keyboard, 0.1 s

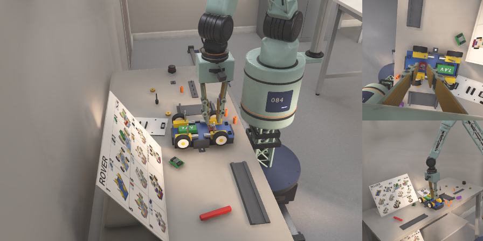R 100 695 1000, 0 100 0, -99 0 -11, 30. Base. Camera 798, -2 58 81, 100 3 0

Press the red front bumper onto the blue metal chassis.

> a1 r13 s14 e3
